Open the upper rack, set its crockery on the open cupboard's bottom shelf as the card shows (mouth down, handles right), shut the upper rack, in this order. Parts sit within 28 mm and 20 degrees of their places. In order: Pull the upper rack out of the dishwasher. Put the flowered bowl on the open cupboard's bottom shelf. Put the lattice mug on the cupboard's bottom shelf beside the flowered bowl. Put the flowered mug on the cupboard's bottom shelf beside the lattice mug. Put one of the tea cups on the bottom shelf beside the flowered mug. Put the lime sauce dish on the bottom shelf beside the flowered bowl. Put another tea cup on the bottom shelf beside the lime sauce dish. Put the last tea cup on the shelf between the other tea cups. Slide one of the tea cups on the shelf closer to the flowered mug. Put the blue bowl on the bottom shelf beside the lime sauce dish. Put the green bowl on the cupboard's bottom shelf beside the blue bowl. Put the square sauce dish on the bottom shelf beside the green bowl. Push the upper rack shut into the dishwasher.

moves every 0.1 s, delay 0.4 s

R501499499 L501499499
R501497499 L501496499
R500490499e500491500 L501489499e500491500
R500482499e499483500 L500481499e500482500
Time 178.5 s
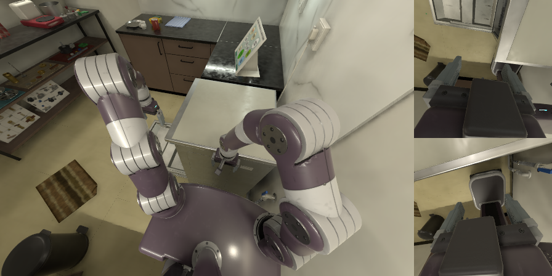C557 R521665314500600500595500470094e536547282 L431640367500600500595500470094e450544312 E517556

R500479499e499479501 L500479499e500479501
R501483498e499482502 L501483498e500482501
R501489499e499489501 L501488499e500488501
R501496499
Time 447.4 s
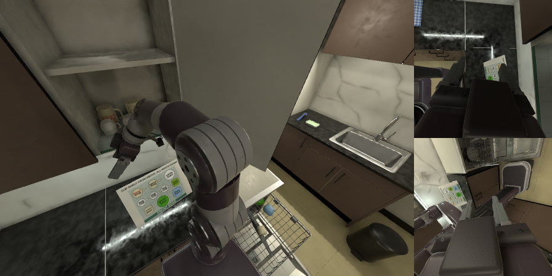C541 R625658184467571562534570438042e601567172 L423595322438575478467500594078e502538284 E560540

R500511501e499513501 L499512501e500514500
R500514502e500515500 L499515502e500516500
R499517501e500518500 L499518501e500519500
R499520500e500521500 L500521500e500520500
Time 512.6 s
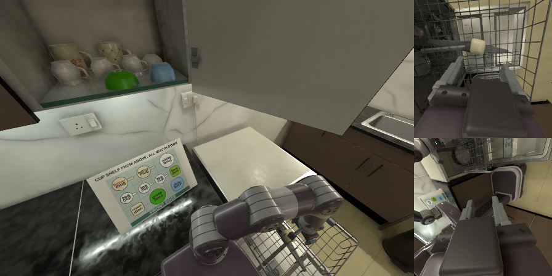C541 R625658184467571562534570438042e601567172 L623713308528596508523502403085e576597298 E560540

L502519504
L500509503
L500502502
hold
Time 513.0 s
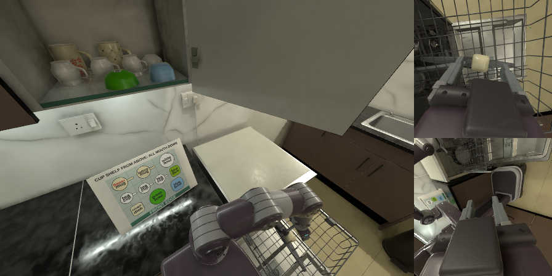C541 R624658184467571562534570438042e601567172 L630730315538592508520500402085e576615303 E560540

hold
hold
hold
L499498501
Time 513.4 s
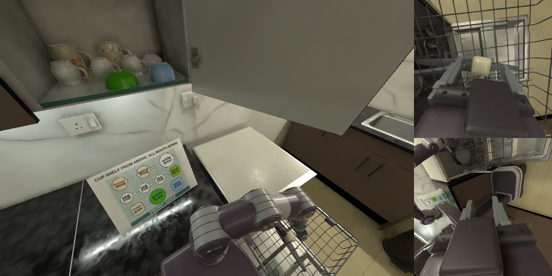C541 R625658184467571562534570438042e601567172 L631735316539592508520500402085e576621303 E560540

hold
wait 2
L499505499500498500500
L499511499500496500500
L499515498500495499500
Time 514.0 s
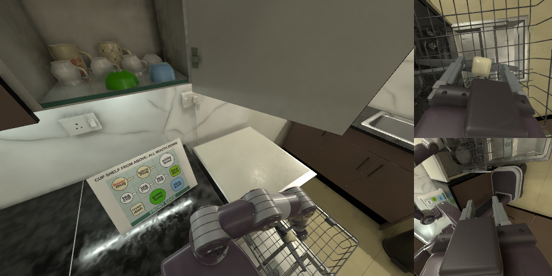C541 R625658184467571562534570438042e601567172 L631735317540591508520500402085e576621303 E560540

L499517498500495499500
L499517499
L499518500
L499519501
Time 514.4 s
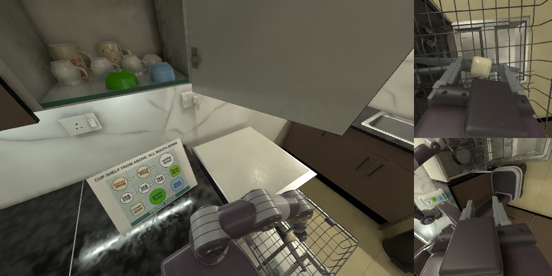C541 R625658184467571562534570438042e601567172 L631738316539591510524500403085e575625302 E560540

L499517501
L499514500
L499511500
L499506500
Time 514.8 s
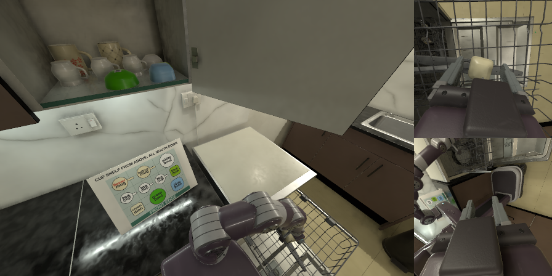C541 R625658184467571562534570438042e601567172 L631747316539591511528500404085e571635300 E560540

hold
hold
hold
L500498501500499500460
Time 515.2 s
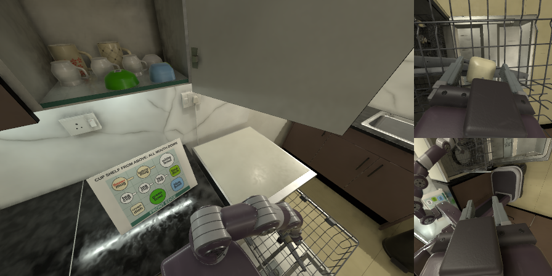C541 R625658184467571562534570438042e601567172 L631753316539591511528500404085e571642300 E560540

L501498502500499500460
L500499501500500500460
L499499500500500500490
L499499500500500500490
L499499500500500500490
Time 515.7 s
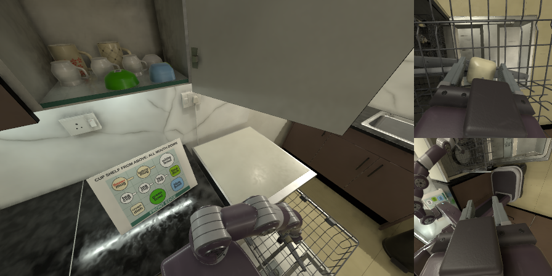C541 R625658184467571562534570438042e601567172 L631753316539591511528500404064e570643300 E560540

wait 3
L499492500
L499483500
L499475500
L499469500
L499463500
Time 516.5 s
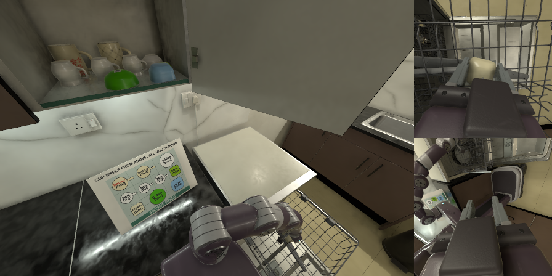C541 R625658184467571562534570438042e601567172 L631753316539591511528500404062e571643300 E560540

L498460499
L498458495499500501500
L498460492498500501500
Re501502500 L498469489496500501500e520457501
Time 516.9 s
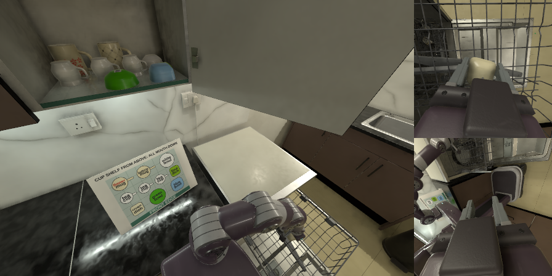C541 R624658184467571562534570438042e601567172 L632743316539591512528500404062e571633300 E560540

L497479485495500502500
L495485483495500502500
L496485482494500501500
L495483478493501501500
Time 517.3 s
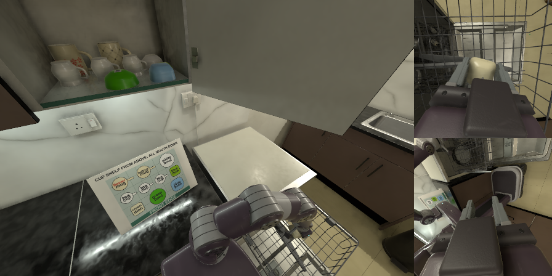C541 R625658184467571562534570438042e601567172 L632725315539591511528499404062e572615300 E560540

L493479470490501501500
L492475464488500501500
L491470459487500501500
L493463456486500498500
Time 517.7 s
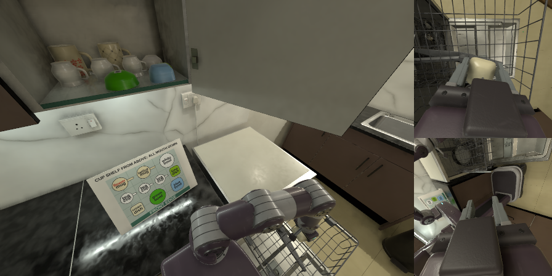C541 R624658184467571562534570438042e600568172 L631718308537593505529493405062e578602299 E560540

L494456456486499495500
L495450462487498492500
L497447471488497489500
L499445484491495487500
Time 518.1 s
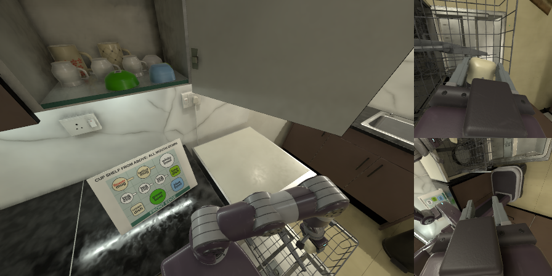C541 R624658184467571562534570438042e600568172 L629707293537592490529479407062e576591294 E560540

L498445499496492486500
L497445515500488486500
L494450529504486487500
L490456541507485489500
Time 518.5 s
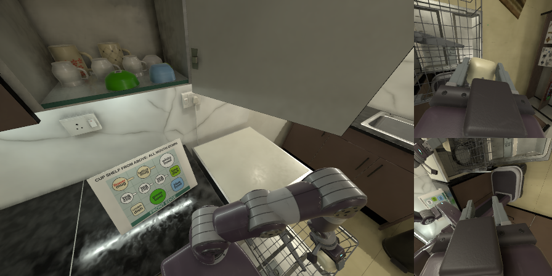C541 R625658184467571562534570438042e601568172 L627685277548584475528458414062e569574289 E560540

L486461549509483491500
L482466554510482494500
L477470557511482496500
L474473557511482498500e469485504
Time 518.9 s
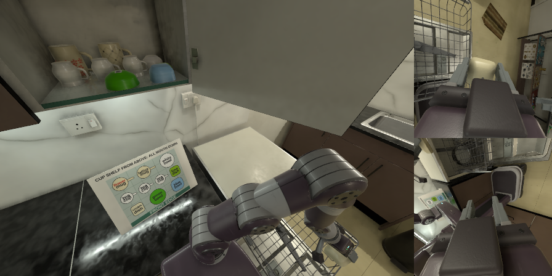C541 R625658184467571562534570438042e601568172 L626662282568572484532451419062e556559289 E560540

L470475557510481499500e469488503
L467478556509481500500
L464479555509481501500
L461480553509481501500
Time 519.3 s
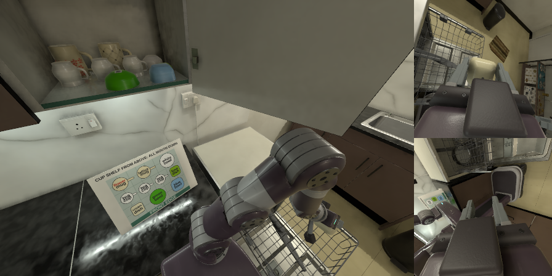C541 R625658184467571562534570438042e601568172 L618647304576565511547458423062e542549291 E560540

L459481551508481502500
L456482549507480502500
L453481548506479502500
L450482545505480503500
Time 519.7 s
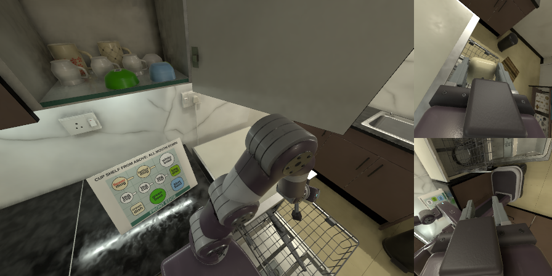C541 R625657184467571562534570438042e601568172 L604636328569561539567467433062e529543293 E560540

L448483541505480503500
L446482539505479503500e482498494
L444482536504478503500e484499493
L442483533504478503500e486498493
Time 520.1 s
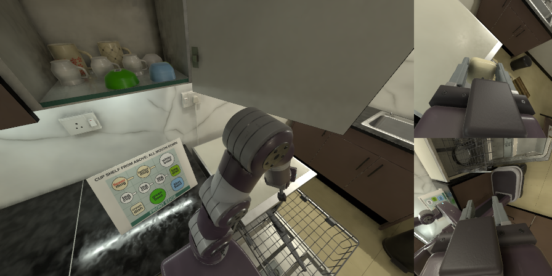C541 R625657184467571562534570438042e601568172 L586628349554557562584474451062e518540292 E560540

L440483529503478503500e488498493
L439483525503477502500e489498492
L437482521503477502500e489499492
L435483517502477502500e491499492
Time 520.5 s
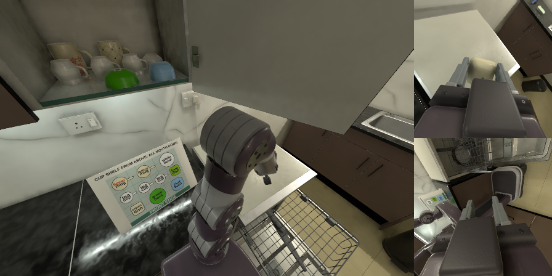C541 R625657184467571562534570438042e601568172 L563620366531555578595480476062e510538290 E560540

L435483512501477502500e493499492
L435484508500476502500e495499492
L434484503500476502500
L434484498499475501500
